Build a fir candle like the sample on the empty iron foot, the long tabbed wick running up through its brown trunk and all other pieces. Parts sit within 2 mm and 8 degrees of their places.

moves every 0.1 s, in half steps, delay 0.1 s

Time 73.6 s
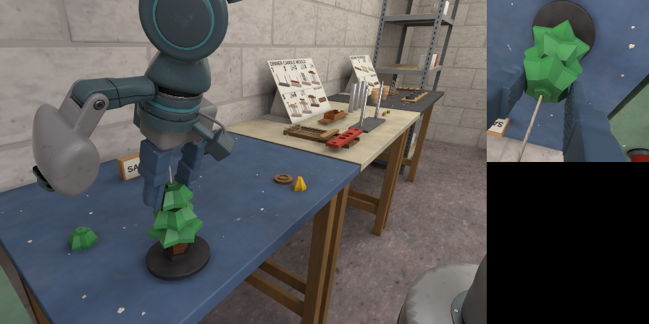C522 R467553339471593524438502421045e566444311

R503504500
R502504501500502500500
R502504501500504500500
R503502500
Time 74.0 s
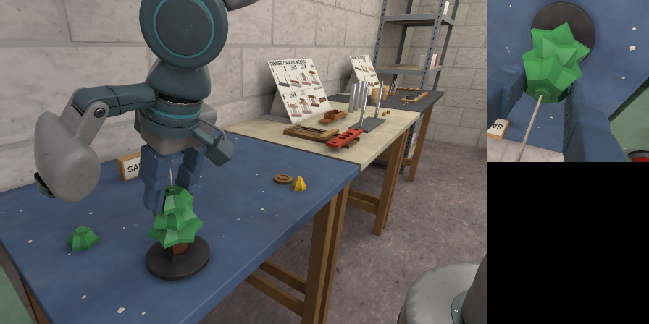C522 R467555339472593525437502422045e565444312

hold
hold
R503502500499500502516
hold
hold
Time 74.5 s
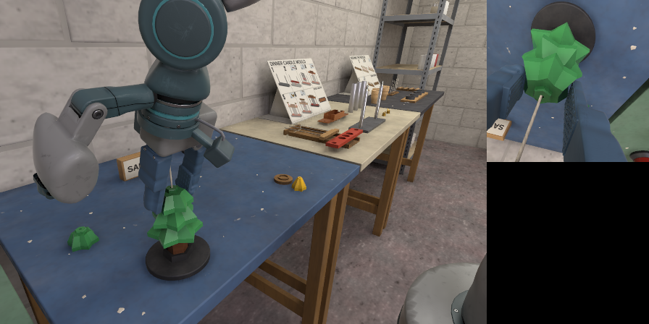C522 R467555339471592525437502422049e565444312

hold
hold
hold
R503496500
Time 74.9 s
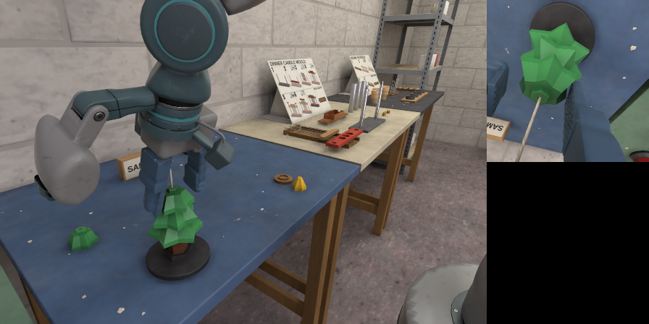C522 R467555339471592525437501422061e565444312

hold
hold
R503484492
R506470482
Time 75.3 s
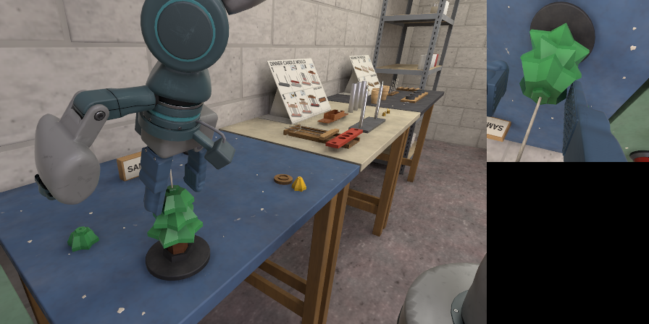C522 R467554338471593525437501422061e565444311

R527460463
R544462446500500500495
R528470421
R497484406498502499500
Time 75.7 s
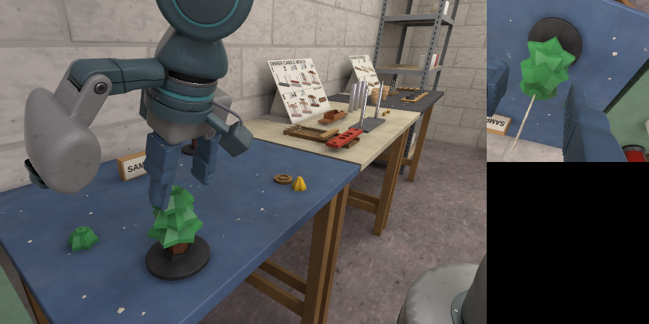C522 R473547327471592525437501422056e575442308

R466494401497502500500
R449500406
R435506416496502502500
R425512433
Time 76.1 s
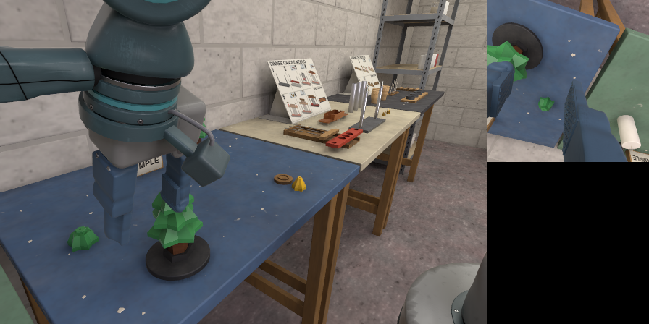C522 R463547308471592525436500424056e565444304

R423518484
R429526537496500502500
R442528579495502504500
R457526597
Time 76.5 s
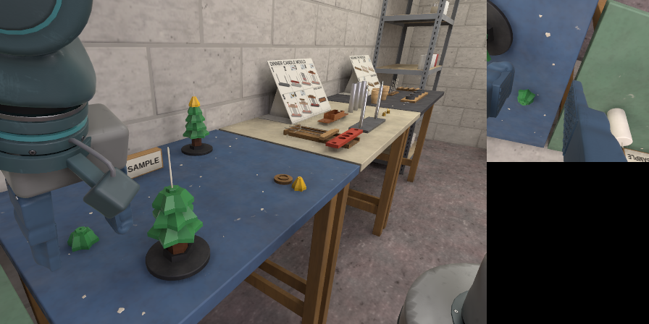C522 R446553315471593523435498424056e551449305

R463526602
R460530599499502504500
R455538593
R453542585499502502500
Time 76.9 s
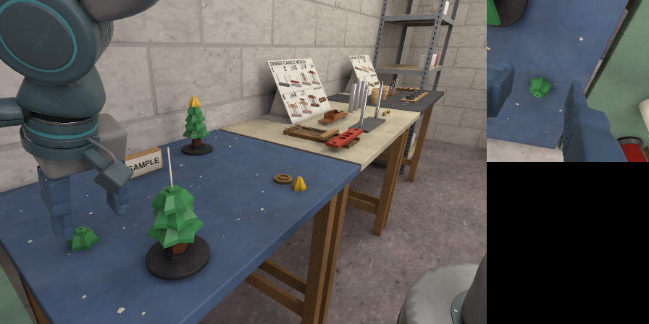C522 R438559332470593522434496425056e541453312

R456540564
R464536543500500503500
R474526523
R482516511
